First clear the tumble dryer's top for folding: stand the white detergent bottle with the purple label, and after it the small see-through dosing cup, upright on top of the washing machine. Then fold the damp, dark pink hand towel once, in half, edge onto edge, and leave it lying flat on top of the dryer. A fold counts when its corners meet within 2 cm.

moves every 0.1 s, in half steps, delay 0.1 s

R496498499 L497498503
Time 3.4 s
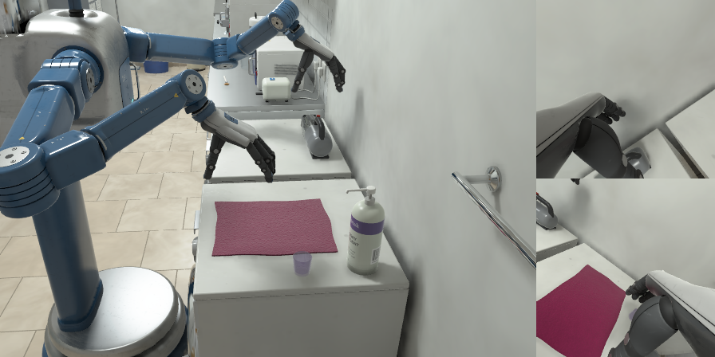C528 R479649538499600500600501509136t521485675i530648677m506649678r482650673l460647646e382606446 L546626664500600500400500492136t521515675i530351677m506351678r482350673l460353646e454615744

R496494499 L497494503
R496482499e502482499 L499484502e503486495
R494468500e502468499 L499468502e503472495
R494456500e502456499 L496454501e503462495
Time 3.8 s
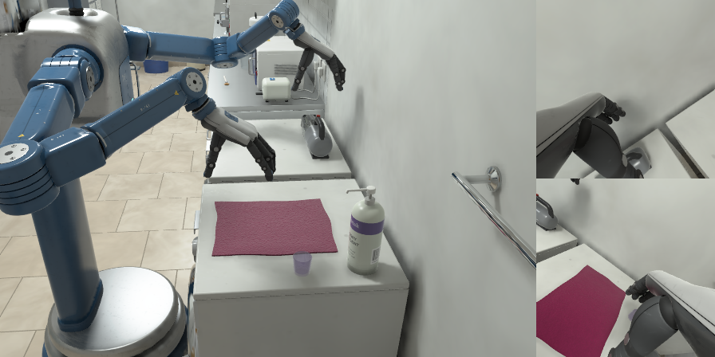C528 R480647538499600500600501509136t521485675i530648677m506649678r482650673l460647646e382604446 L546624664500600500400500492136t521515675i530351677m506351678r482350673l460353646e454614744

R494448500e504446499 L494448502e505458495
R496456499e502452499 L497456503e503462495
R496460499e502456499 L499460502e501464496
R496460499e500456500 L499460502e501462496
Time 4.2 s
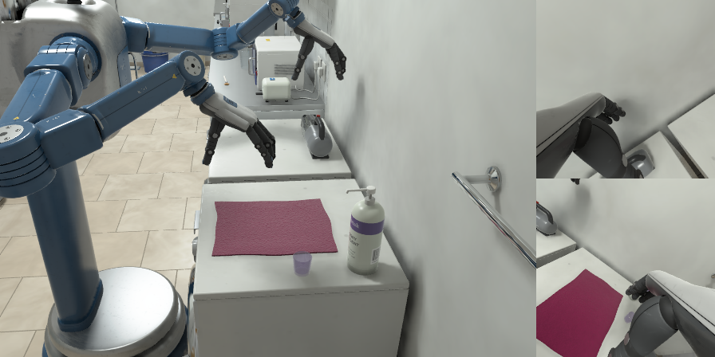C528 R479636538499600500600501509136t521485675i530648677m506649678r482650673l460647646e382593446 L546613664500600500400500492136t521515675i530351677m506351678r482350673l460353646e454603744

R496456499e502452499 L497454503e503458495
R496456499e502454499 L497456503e503460495
R496456499e502454499 L496458501e501460496
R494456500e500452500 L496456501e501458496
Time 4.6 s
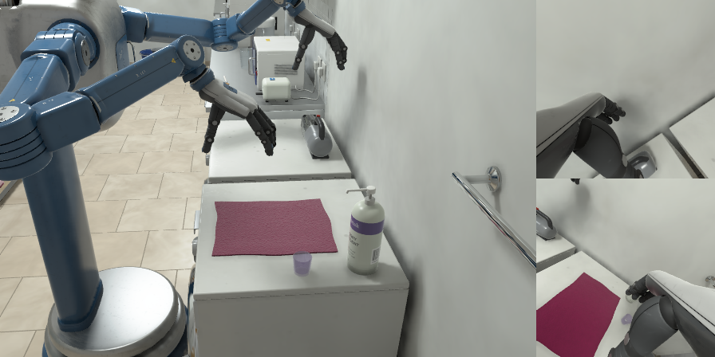C528 R480628538499600500600501509136t521485675i530648677m506649678r482650673l460647646e383586445 L546605664500600500400500492136t521515675i530351677m506351678r482350673l460353646e454596743

R494456500e500452500 L497454503e501456498
R496454499e502452499 L497454503e503456495
R496458499e502454499 L497458503e501460496
R496468499e500464500 L499470502e499466498
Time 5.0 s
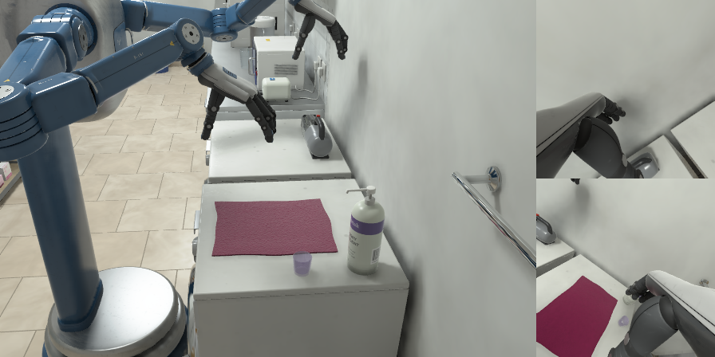C528 R480617538499600500600501509136t521485675i530648677m506649678r482650673l460647646e382574446 L546594664500600500400500492136t521515675i530351677m506351678r482350673l460353646e454584744

R494484500e498482499 L499484502
Re502492501
hold
hold
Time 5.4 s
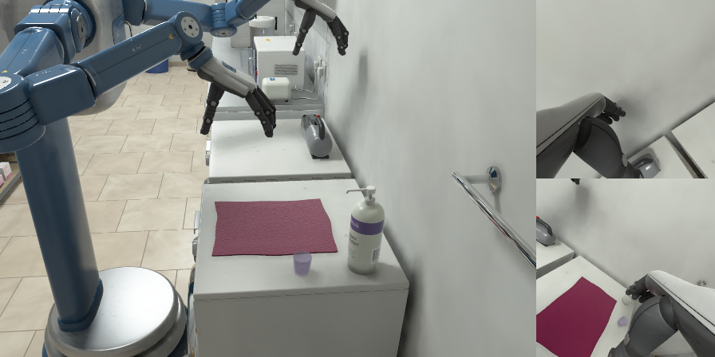C528 R479616538499600500600501508136t521484675i530648677m506649678r482650673l460647646e382572446 L546593664500600500400500492136t521515675i530351677m506351678r482350673l460353646e454582744

hold
R500502494505504496500t500501500i500499500m500499500r500499500
R508510483510508493500t500504501i500496501m500496500r500496500l500497502e475568507
R517522470516514491500t500504501i500495501m500495500r500495500e463596515 L496498501
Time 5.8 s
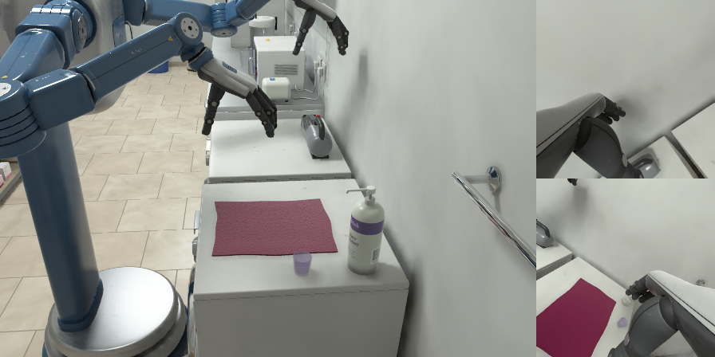C528 R480616537501600503600499506136t521485675i530647677m506649678r482649673l460647646e381576446 L546593665500600500400500492136t521515675i530351677m506351678r482350673l460353646e454582744

R525528464520520488500t500506501i500493501m500495500r500495500l500497502e455608523
R528530461523522487500t500506501m500495500r500495500l500498501e449610533
R528532461523524485500t500502501i500501500m500499500r500496500l500497502e446604536 L497498503
R530534460523524485500t500509502i500497501m500497501l500498501
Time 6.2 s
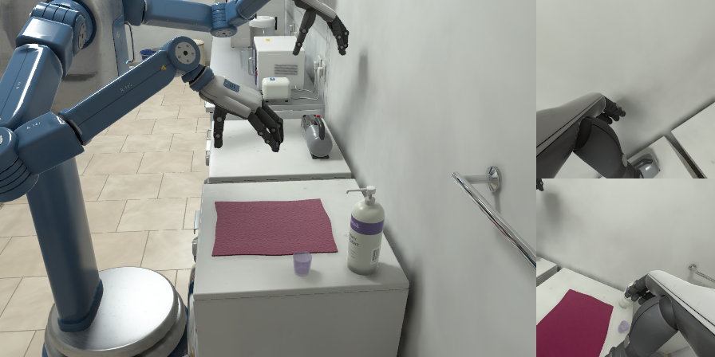C528 R487623530511598519599491491127t521492677i530640678m506642678r482642673l460642649e370601452 L546593664500600500400500492136t521515675i530351677m506351678r482350673l460353646e454582744

R531534462523524485500t500501500i500499500m500499500
R530534460525524485500t500505501i500497501m500498500
R529536463524524483500t500516502i500493501m500495500
R529536463524524483500t501533502i499484502m500491500
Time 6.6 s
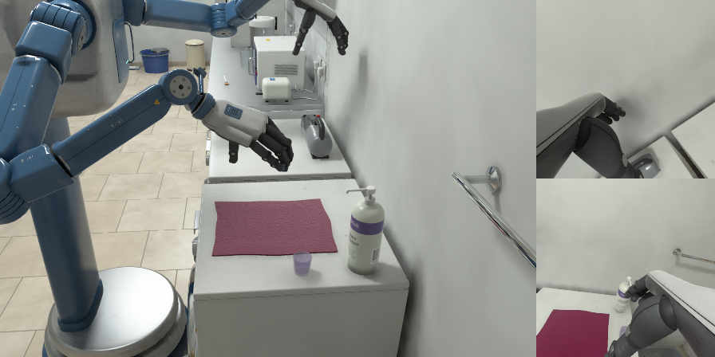C528 R495630521525591534594484471121t521497679i530639679m506640678r482641673l460641649e359621461 L546593665500600500400500492136t521515675i530351677m506351678r482350673l460353646e454582744

R529536463525526485500t501535501i499482502m500490500
R531534464525526485500t500480497i500509498m500504500l500502499
R532534466525524485500t499469496i501515497l500499500
R532536466525524485500t499469496l500499500
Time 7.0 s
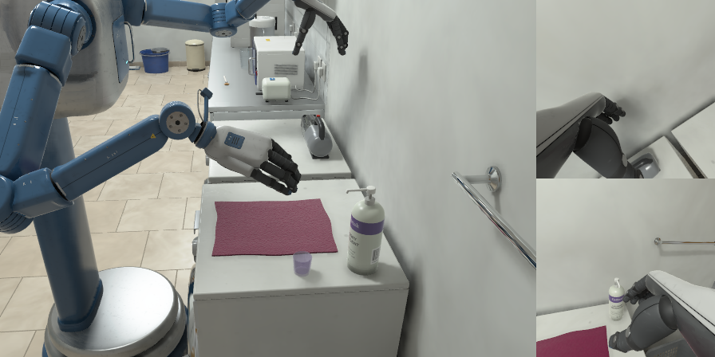C528 R504638512543578545584482449112t522503679i529636679m506638678r482641673l460641649e350640478 L546593664500600500400500492136t521515675i530351677m506351678r482350673l460353646e454582744

R532536466522526483500
R531536469524526483500
R531536470525524485500
R535538469525524485500
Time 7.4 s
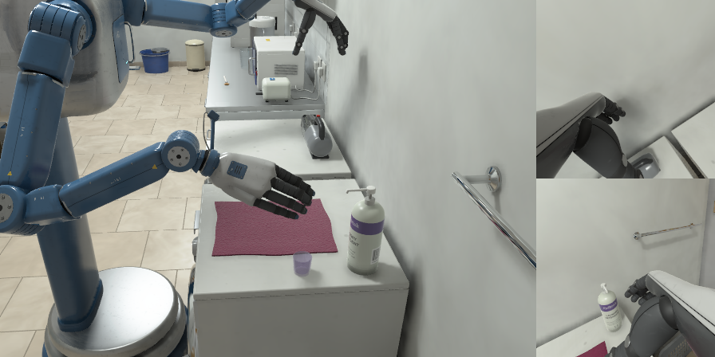C528 R511645505558565549574484434125t521493677i530639678m506640678r482641673l460640649e349651490 L546593664500600500400500492136t521515675i530351677m506351678r482350673l460353646e454582744

R538538471525526485500
R540542472525526485500
R543544475524526483500
R548550480524526483500
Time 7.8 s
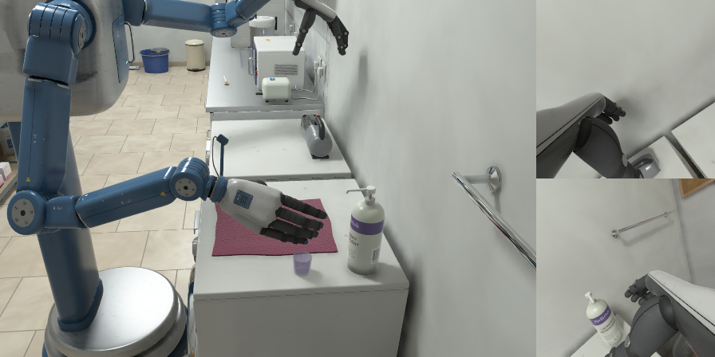C528 R521654498573549549559492420125t521493677i530639678m506640678r482641673l460640649e352662507 L546593664500600500400500492136t521515675i530351677m506351678r482350673l460353646e454582744

R554558487523524485500
R561562502516518491500
R561562518509512495500
R548548524
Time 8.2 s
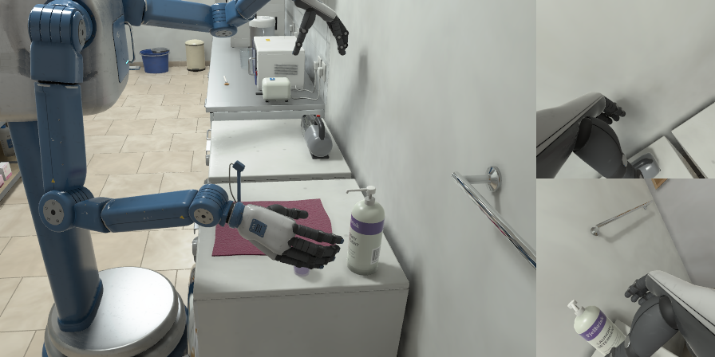C528 R534667495583535544547500412125t521493677i530639678m506640678r482641673l460640649e363670526 L546593665500600500400500492136t521515675i530351677m506351678r482350673l460353646e454582744

R533532520
R516512512
hold
hold
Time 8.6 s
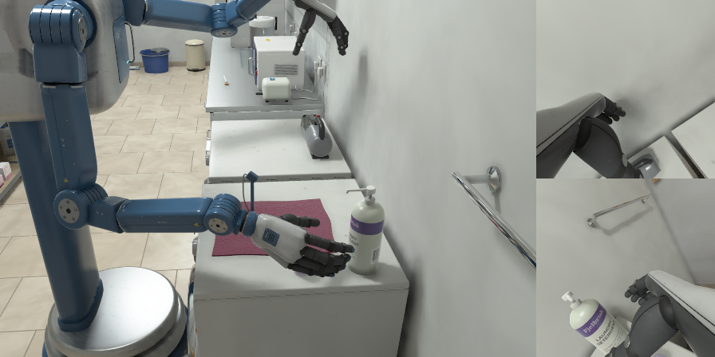C528 R540674498584534543546500411125t521493677i530639678m506640678r482641673l460640649e370672532 L546593664500600500400500492136t521515675i530351677m506351678r482350673l460353646e454582744

hold
hold
hold
R499494502
